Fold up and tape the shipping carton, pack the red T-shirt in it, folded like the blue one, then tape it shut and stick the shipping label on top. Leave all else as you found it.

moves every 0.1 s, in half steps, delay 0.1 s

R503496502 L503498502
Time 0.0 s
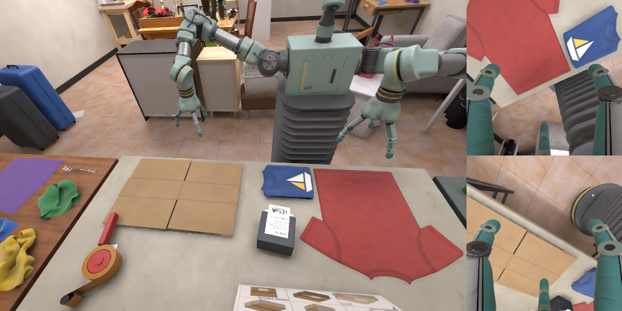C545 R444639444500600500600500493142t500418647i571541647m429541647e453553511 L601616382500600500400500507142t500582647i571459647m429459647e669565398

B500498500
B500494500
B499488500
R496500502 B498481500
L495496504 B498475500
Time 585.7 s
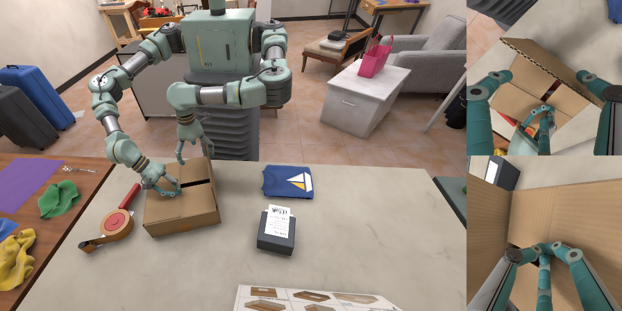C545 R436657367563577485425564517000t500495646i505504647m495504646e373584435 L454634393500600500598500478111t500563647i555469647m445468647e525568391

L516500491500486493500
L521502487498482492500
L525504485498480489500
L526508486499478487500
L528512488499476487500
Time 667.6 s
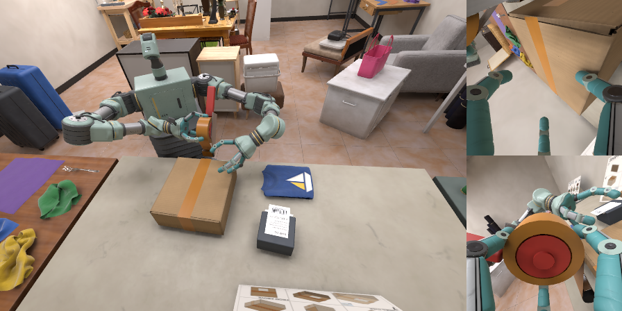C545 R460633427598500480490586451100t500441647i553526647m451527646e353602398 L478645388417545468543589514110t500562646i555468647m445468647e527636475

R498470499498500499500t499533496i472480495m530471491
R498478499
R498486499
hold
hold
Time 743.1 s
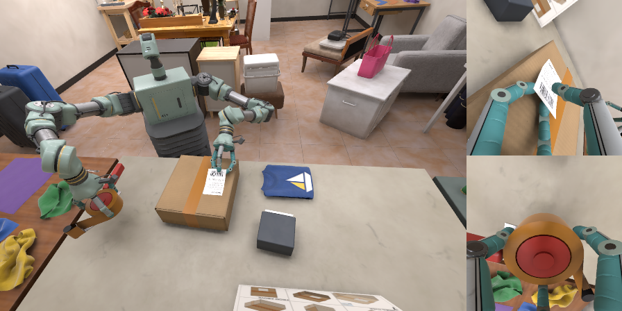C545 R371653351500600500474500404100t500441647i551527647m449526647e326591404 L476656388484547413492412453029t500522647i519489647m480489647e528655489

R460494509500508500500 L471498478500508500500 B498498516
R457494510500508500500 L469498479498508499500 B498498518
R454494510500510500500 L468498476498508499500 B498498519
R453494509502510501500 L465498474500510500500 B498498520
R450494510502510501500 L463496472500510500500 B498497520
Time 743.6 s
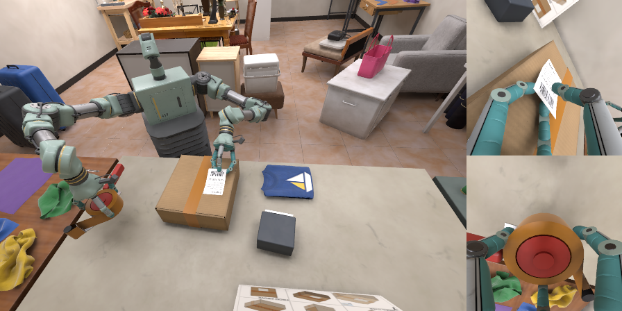C545 R372653351500600500474500403100t500441647i551527647m449526647e323591401 L477656389485547413491412453029t500522647i519489647m480489646e524655492

R447494510502510501500 L461496471500512500500 B498497521
R444494511500512500500 L460496470500512500500 B498497522
R445494513500512500500 L459496467499512502500 B497497523
R443494512500512500500 L458498469499512502500 B497497524
R441494513500512500500 L458498469500512500500 B498497524
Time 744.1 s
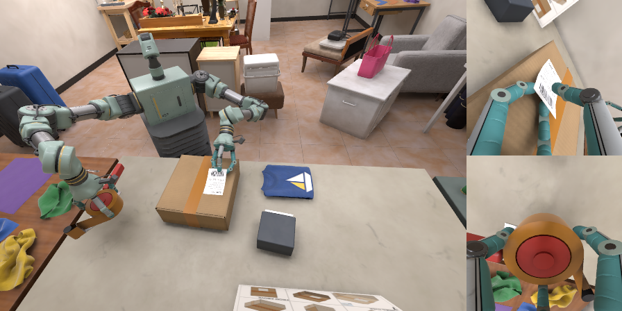C545 R372653351500600501474501403100t500441647i551527647m449526647e321592399 L477656389485548413492412453028t500522647i519489647m481489646e519655495

R442494511500512500500 L456496468500512500500 B498497524
R442494511501512503500 L456498465500512500500 B497497524
R441494513501512503500 L456496465498512499500m500501500 B497497525
R439492514500512500500 L455496467498512499500 B497497525
R439494512500514500500 L458496466500512500500 B498497525
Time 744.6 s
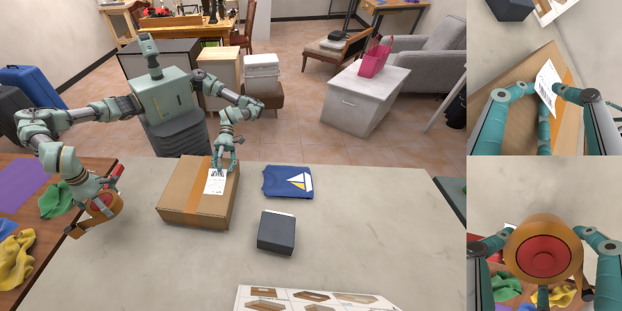C545 R372653351500600500474500403100t500441647i551527647m449526647e320594397 L477656389485548413492412453028t500522647i519489647m481489646e515655497

R439494512500514500500 L458498466500512500500 B498497524
R443494509500512500500 L458498466499512502500 B497497524
R443494512502512501500 L456498468499512502500 B497497523
R443494512502512501500 L457496471500512500500m501499501 B498497523
R444494511500512500500 L458496469500512500500 B498497522
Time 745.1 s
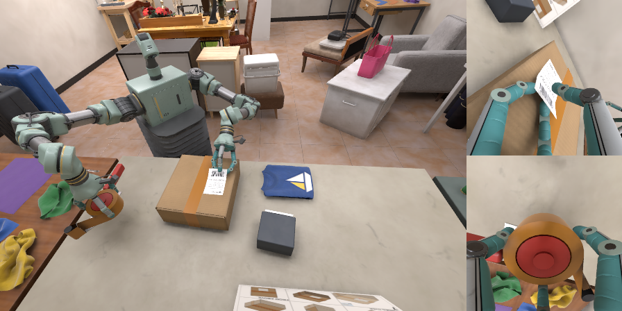C545 R372653350500600500474500403100t500441647i552527647m449526647e317597394 L477656389485548413492412453028t500522647i519489647m481489646e510655500

R447494510500510500500 L461496469498510499500 B498498522
R449494511500510500500 L461496471498510499500 B498498521
R451494512501510503500 L465496474500510500500 B498497520
R452494511501510503500 L466496475500510500500m500500499 B498497519
R454494507500510500500 L466496475500510500500 B498498518
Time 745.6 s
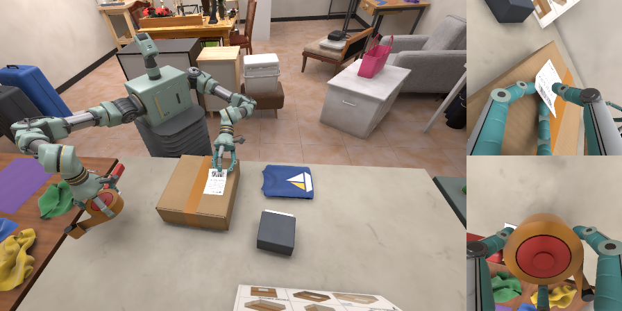C545 R372653351500600500474500403100t500441647i552527647m449526647e316601391 L477656389485548413491412453029t500522647i519489647m481488648e505654502

R458494508500508500500 L469498479499508502500 B498498517
R462494510500508500500 L472498481499508502500 B498498515
R464494510 L474498482500506500500m500501500 B498498514
R467494509502506501500 L475496483500506500500 B499499513
R471494507500506500500 L479496485498506499500 B499499511
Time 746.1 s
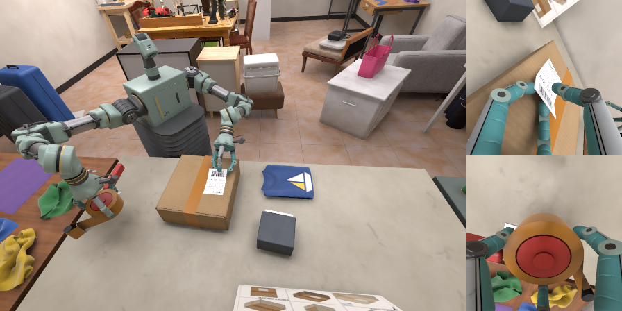C545 R372653351500600500474500403100t500441647i552527647m449526647e315605389 L477656389485548413492412453028t500522647i519489647m481489646e501653504

R476494508500506500500 L482496488498506499500m499500500 B499499509
R477494506500506500500 L485496490 B499499508
R479494505 L486496493500504500500 B499499507
R485494504m534477492 L489496495 B499499505
R489494505 L492496497 B500499504
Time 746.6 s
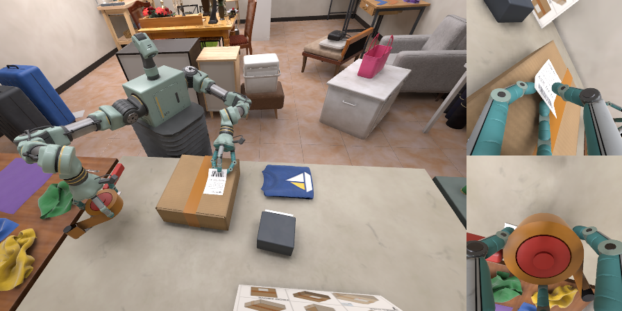C545 R371653351500600500473501404100t500441647i552527647m449526647e315610388 L477656388485547413491412453028t500522647i519489647m481489646e498653504

L496496499m498499501
hold
R499492504499502502500
hold
hold
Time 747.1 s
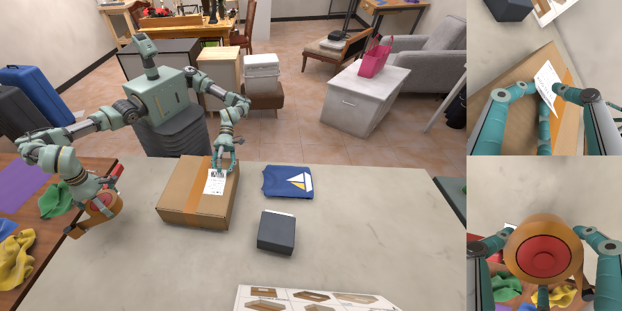C545 R371653350500600500474500404100t500441647i552527647m449526647e315611387 L477656388485548413491412453028t500522647i519489647m481489647e498652504

R498494503500500500500
Lm498500500
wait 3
R499494502 Lm498500501
R499494497
R502494489
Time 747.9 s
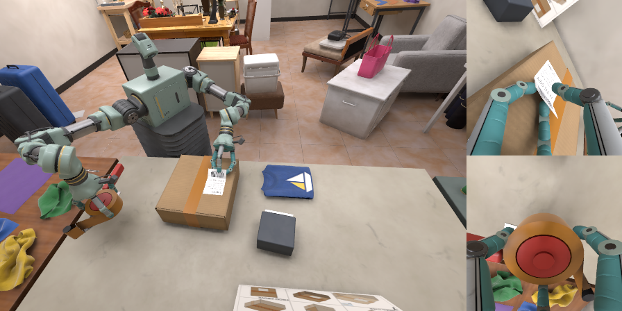C545 R371653350500600500473500404100t500441647i552527647m449526647e315611387 L476656388485548413491412453029t500522647i519489647m480489646e498652504

R502496482500502500500e518498491
R505498475e523500487
R506500466500504500500e527500485 L499496504
R506502456e535494485
R508502450500504500500e539492485
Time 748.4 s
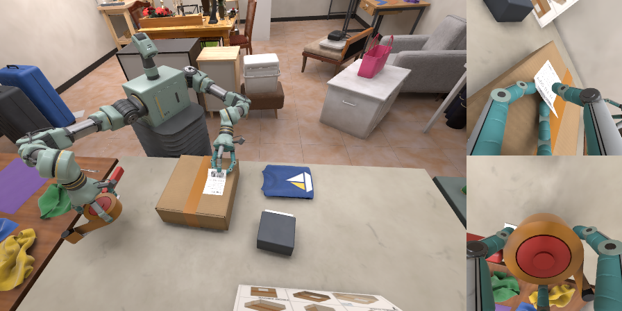C545 R372654344500600500472500404100t500441647i552527647m449526647e319610385 L476656388485548413491412453029t500522647i519489647m480489647e498652504

R507506447498506499500e543494483 L500496507m499500500
R509506444498506499500e547494481
R508510445 L500494507
R509510448500504500500 L500496507
R507512451499506502500 L500496507m501500500
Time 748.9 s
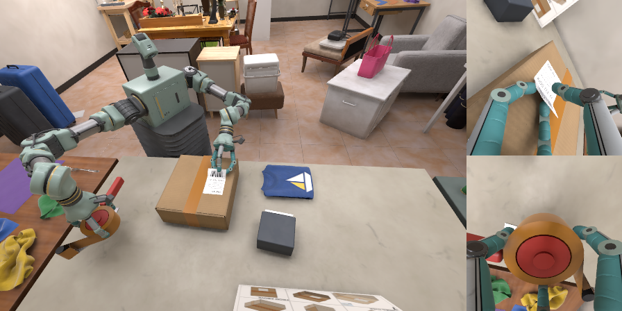C545 R374656333500600501469500405100t500441647i552527647m449526647e326610382 L476655388485548413491412453030t500522647i519489647m479488647e498652504

R506512456 L500496507
R505512457498506499500
R504514459498506499500 Lm502501499
R504514462498506499500
R504514466 L499496504
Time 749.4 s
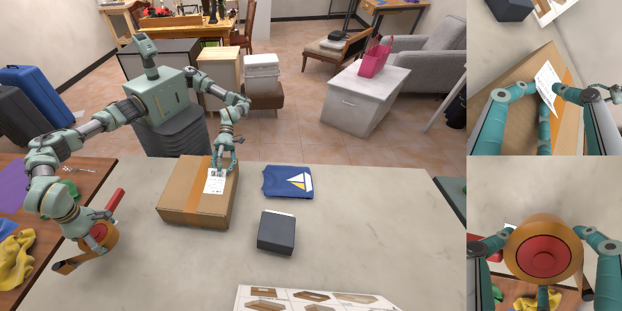C545 R376660323500600500465500406100t500441647i552527647m450526647e335609379 L477655389485548413492412453030t500522647i519489647m479488647e498652505

R503516471498504499500 Lm502501499
R501516474498504499500
R500518476500502500500 Lm502501499
R499518477500496500500 Lm502501499
R497520479499490502500
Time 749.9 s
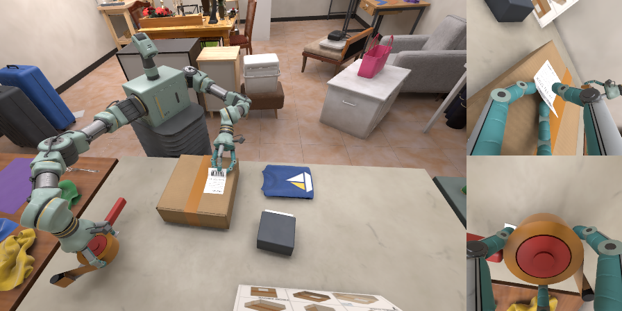C545 R377666314500600500462500407100t500441647i552527647m450526647e345611377 L477655389485548413491412453029t500522647i519489647m480488647e498652505

R498522482499488502500
R497524486499488502500
R498524492500488500500 Lm502501500
R498522496498490499500
R498520499498492499500 Lm502501500
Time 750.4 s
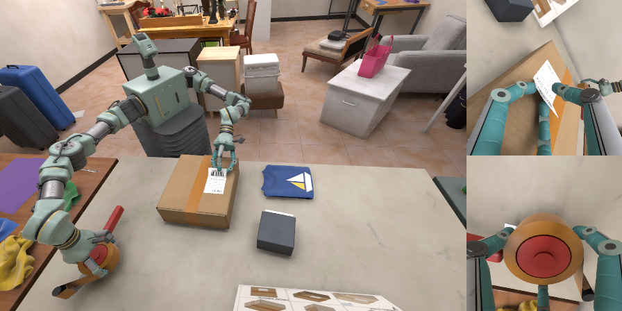C545 R376672310500600500470500405100t500441647i552527647m450526647e351614375 L477655389485548413491412453028t500522647i519489647m481489647e498652505

R498518503500494500500i466477493m533476492
R499514504500496500500
R501508506
R500504507500498500500
hold
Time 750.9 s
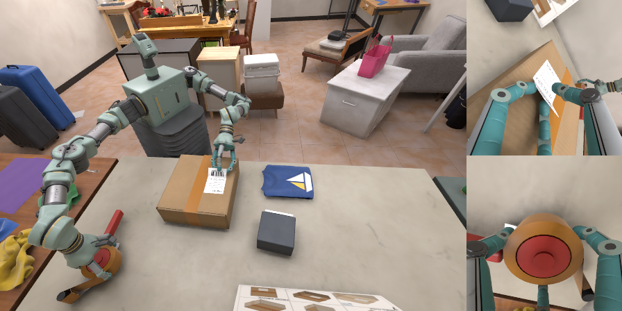C545 R376676309500600500473500404100t500441647i552527647m449526647e351617375 L477655389485548413491412453028t500522647i519489647m481489647e498652505

R498496506
hold
Lm501500499
hold
hold
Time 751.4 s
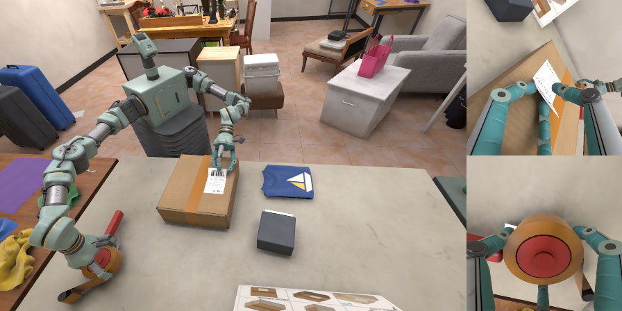C545 R376677309500600500474500403100t500441647i552527647m449526647e351617375 L477655389485548413491412453028t500522647i519489647m481489647e498652505

hold
hold
R500492510 L498496506
R502492511 L500496507m501500499
hold
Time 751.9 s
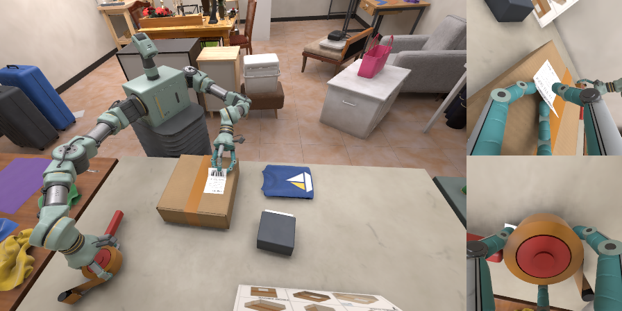C545 R376677309500600500474500403100t500441647i552527647m449526647e350617375 L477655389485548413491412453028t500522647i519489647m481489646e498652505

Lm501500500
hold
R498492506
hold
hold
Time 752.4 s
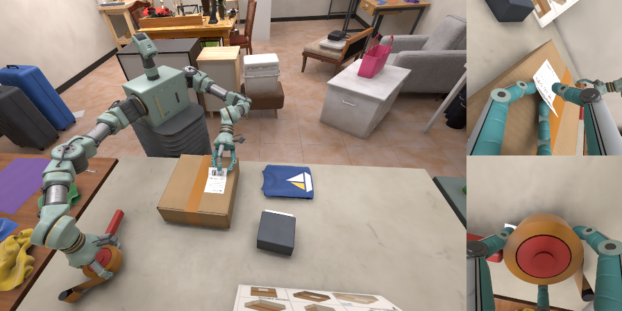C545 R376677310500600500474500403100t500441647i552527647m449526647e350616375 L477655390485548413491412453028t500522647i519489647m481489646e499652505

R498496506
R498498506
R500500507 Lm500501500
R500500507
R501500506
R498500506
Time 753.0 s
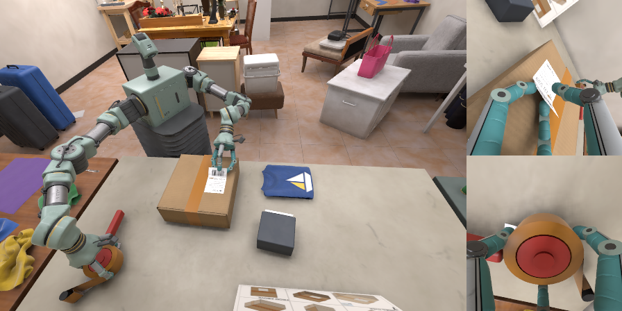C545 R377678310500600500474500403100t500441647i552527647m449526647e349617375 L477655390485548413491412453028t500522647i519489647m481489646e499652505

R498500506 Lm500499500
R498500506
R498500506
R499500504 Lm499500500
R499502504
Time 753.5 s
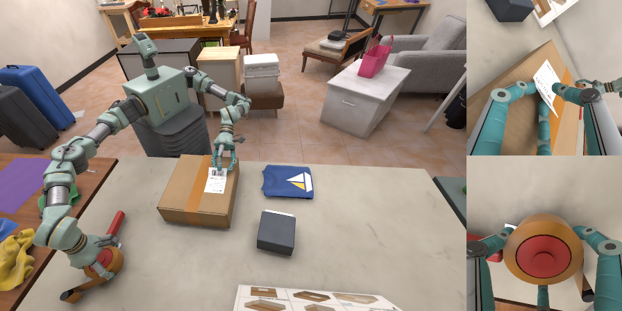C545 R377679310500600499474499403100t500441647i552527647m449526647e349617375 L477655390485547413491412453029t500522647i519489647m481488647e499652505

R499494504500500500500
hold
hold
hold
hold
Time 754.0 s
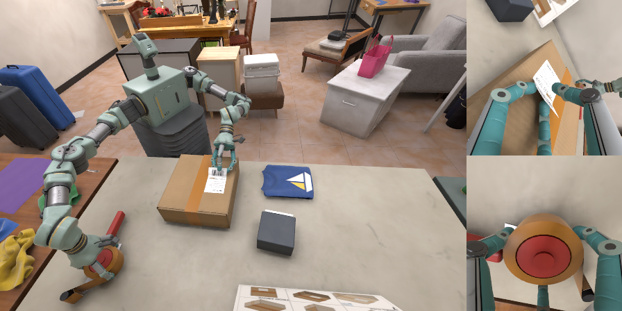C545 R377679310499600499474499403100t500441647i552527647m449526647e349617375 L477655390485548413491412453028t500522647i519489647m481489646e499652505

Lm499500501
R498496506501500498500t500525498i474483497m526482496
Rt500508500i491494500m509493500
Rt500499500i501500500m499500500 Lm499499501
Rt500498500i502501500m498501500
Rt500497500i502501500m497501500
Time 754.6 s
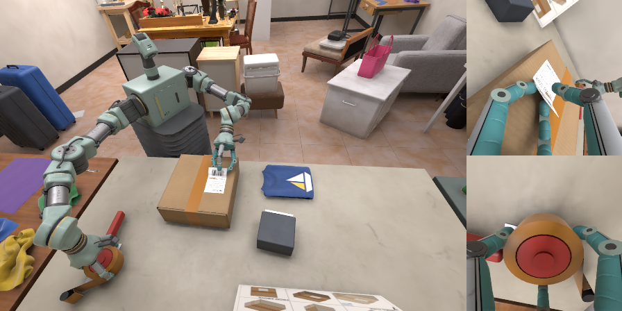C545 R376679310500600499474499403103t500439647i553528647m448527647e349618375 L477655390485547413491412453028t500522647i519489647m481489647e499652505

Rt500496500i503502500m497502500
Rt500489500i510507500m491507500 Lm499499500
Rt500483500i516511500m485511500
Ri514510500m485511500
hold
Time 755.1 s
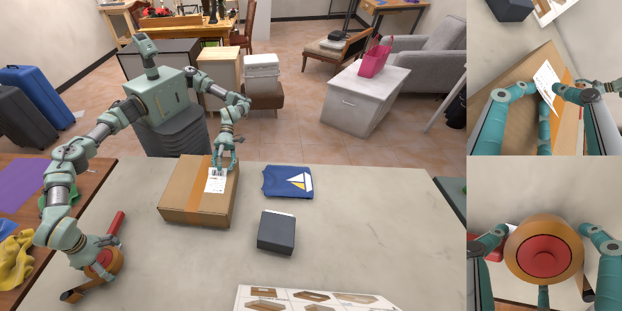C545 R376679310500600500474500403135t500424647i567537647m435536647e349618375 L477655390485548413491412453028t500522647i519489647m481489647e499652505

Rt500495500
Rt500497500i500501500
Rt500499500
hold
hold
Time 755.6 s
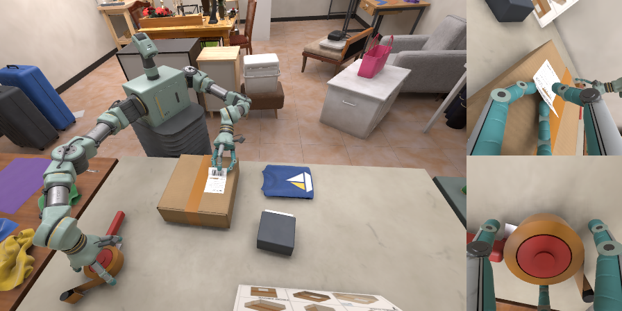C545 R376679310500600500474500403142t500418647i571541647m429541647e349618375 L477655390485548413491412453028t500522647i519489647m481489647e499652505

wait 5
R499498504
hold
hold
hold
R499486504500502500500
R499476504
R498456506500506500500
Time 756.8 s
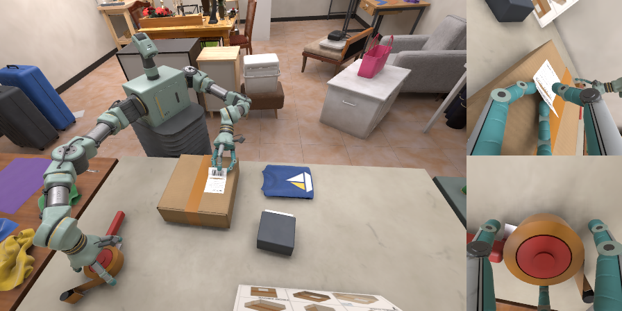C545 R376679310500600500474500403142t500418647i571541647m429541647e350618375 L477655390485548413491412453028t500522647i519489647m481489647e499652505

R500442507500510500500
R500430510500514500500
R503428514500518500500
R508430517500520500500 Lm498500500
R514434522500520500500
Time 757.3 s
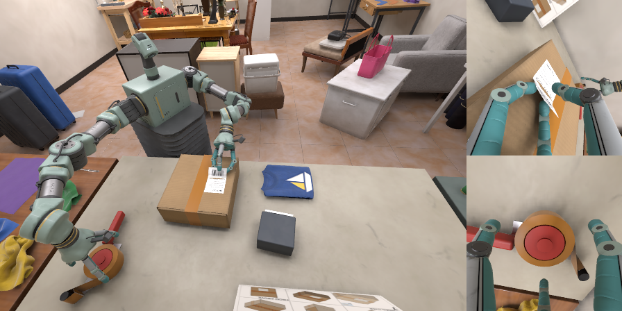C545 R377667311500600500466500406142t500418647i571541647m429541647e351612376 L477655390485547413491412453029t500522647i519489647m481489647e499652505

R524440529500522500500
R534444532499522502500
R538452536499520502500
R538458536500518500500
R532470531500516500500 Lm499500501
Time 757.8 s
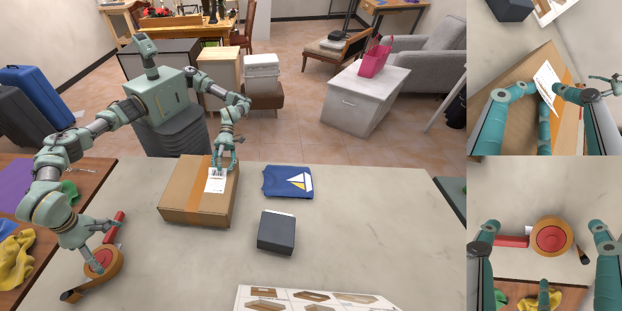C545 R383655316500600499451499413142t500418647i571541647m429541647e350604378 L477655390485547413491412453029t500522647i519489647m480489646e499652505

R522478525
R513488516500506500500
hold
R501496506
hold
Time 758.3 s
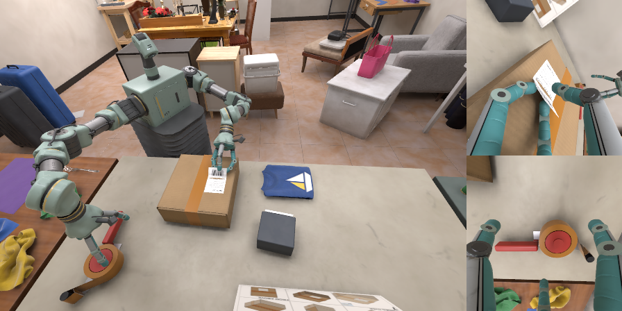C545 R387651320500600499446499416142t500418647i571541647m429541647e350603378 L477655390485547413491412453028t500522647i519489647m480489647e499652505

hold
R499496504t500505500i495497500m505498500
R502494504 Lm499499500
R505494506501502498500
R509492508501504498500t500503499i497498499m503498499
R513490509501506498500t500503500i497498500m503498500
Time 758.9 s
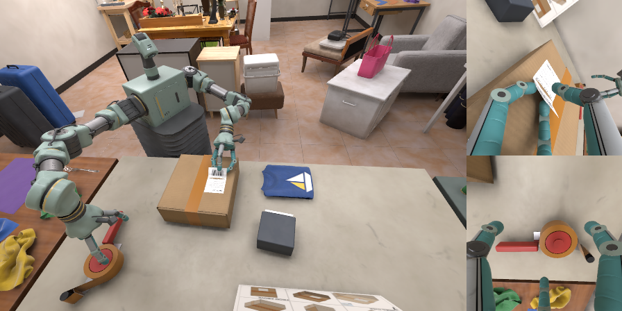C545 R388651320500600500445500416137t500423647i566538647m434538647e350603378 L477655390485548413491412453029t500522647i519489647m481489647e499652505

R517488511501506498500t500503500i496498500m504498500
R521486512504506498500t500503500i496498500m504498500
R524484514504508498500t500503500i496498500m504498500
R528482516505510496500t500503500i496498500m504498500
R531482519503510495500t500503500i496498500m504498500
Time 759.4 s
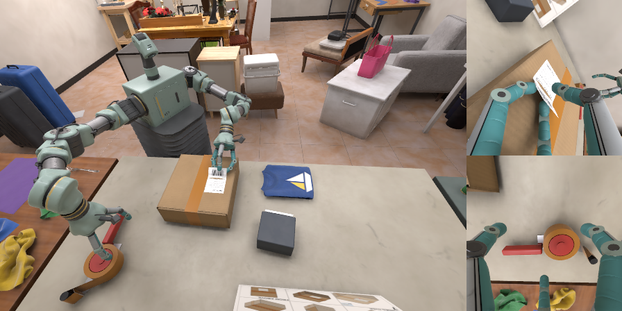C545 R392649322502600502441503419124t500429647i560535647m440535647e354601378 L477655390485548413491412453029t500522647i519489647m480489646e499652505

R535482519503512495500t500503500i496498500m504498500
R540480520503514495500t500503500i496498500m504497500
R543480522506514495500t500503500i496498500m504497500 Lm499500501
R547480527506516495500t500504500i496498500m504497500
R549482528506516495500t500504500i496497500m504498500
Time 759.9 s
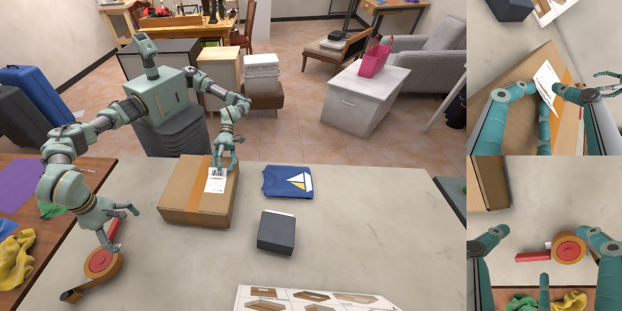C545 R400646325506600505434508426112t500434647i554532647m446531647e359600379 L477655390485548413491412453029t500522647i519489647m480489647e499652505

R547482530506516495500t500504500i496497500m504498500
R547484530507516493500t500504500i496497500m504498500
R549484531507516493500t500504500i496498500m504498500 Lm500499500
R549486531507516493500t500504500i496498500m504498500
R549486531505516493500t500504500i496498500m504497500
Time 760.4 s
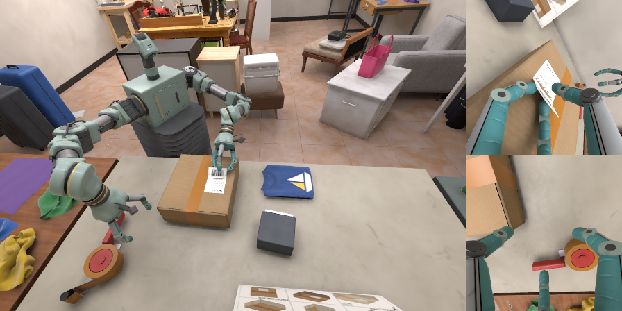C545 R410643331511599509426514434100t500439647i549528647m451529647e362599379 L477655390485548413491412453029t500522647i519489647m480489647e499652505

R548488533505518493500t500504500i496498500m504497500
R548488533506518495500t500504500i496498500m504497500
R548490533507518493500t500504500i496497500m504498500
R550492534507516493500t500504500i496497500m505498500
R550494534507516493500t500503500i496497500m505498500
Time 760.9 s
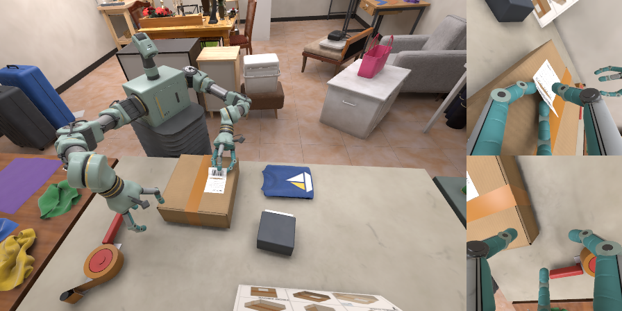C545 R421641337516598512419520445087t500445647i544525647m456525647e365599379 L477655390485548413491412453028t500522647i519489647m481489647e499652505

R550494534506516495500t500504500i496498500m504498500
R550494534506516495500t500505500i495498500m504497500
R550496537505516493500t500505500i495498500m504497500
R553498539505514493500t500505500i496498500m504497500
R558498542505514493500t500505500i496497500m504498500
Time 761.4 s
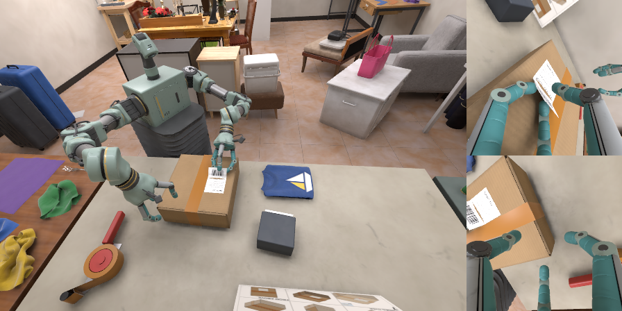C545 R434640344522596514414527457072t500452647i537522647m463521647e368600379 L477655390485548413491412453029t500522647i519489647m481488647e499652505

R563500546506514495500t500505500i496497500m505498500
R567500548506514495500t500505500i496497500m505498500
R567502551506514495500t500505500i495498500m504497500
R566502552505514493500t500505500i495498500m504497500
R564504551505514493500t500505500i495498500m504497500
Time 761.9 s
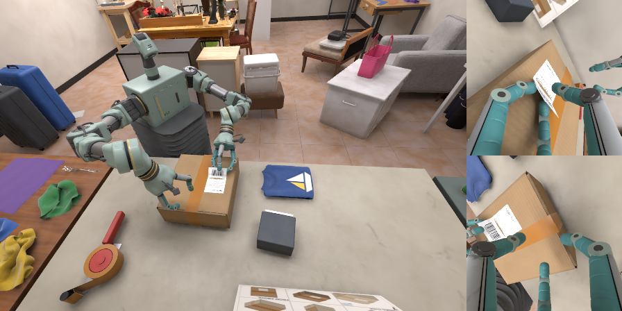C545 R448641354528595516411532467058t500460647i531518647m469518647e373602379 L477655390485548413491412453029t500522647i519489647m481488647e499652505

R563506550505514493500t500505500i496497500m505498500
R563508550506514495500t500505500i496497500m505498500
R559510548506514495500t500505500i496497500m505498500
R553510546506514495500t500505500i495497500m504497500
R546512543505512493500t500505500i495497500m504497500
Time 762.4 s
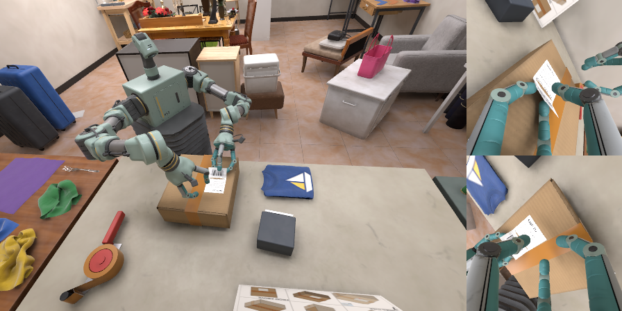C545 R460643363533593516409536477045t500467647i525515647m475515647e378604380 L477655390485548413491412453029t500522647i519489647m481488647e499652505

R537510538505512493500t500505500i495497500m504497500
R532512531503512495500t500505500i495497500m505497500
R522512525503512495500t500505500i495497500m505497500
R515514520503510495500t500505500i495497500m505497500
R507514514502508497500t500505500i495497500m505497500
